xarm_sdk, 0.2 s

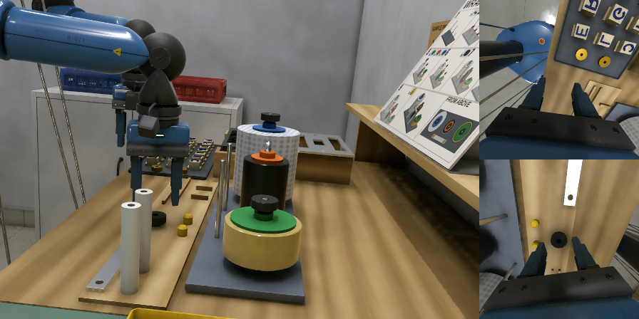R 360 -162 56, 0 0 -100, -97 -26 0, 51. L 247 106 83, -1 1 -100, 99 10 -1, 52. Base. Camera 525 -860 303, -5 97 -24, 99 7 8
right.set_servo_cartesian([359.8, -161.9, 55.5, 180.0, 0.1, -75.1])
right.set_gripper_position(462)
left.set_servo_cartesian([246.6, 105.6, 83.2, -179.6, -0.4, 95.7])
left.set_gripper_position(472)
base.move(0.0, 0.0, 0.0)

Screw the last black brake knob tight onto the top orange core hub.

right.set_servo_cartesian([359.8, -161.9, 47.4, 180.0, 0.1, -75.1])
left.set_servo_cartesian([246.6, 105.6, 83.4, -179.6, -0.4, 95.6])
base.move(-0.1, -0.1, 0.0)
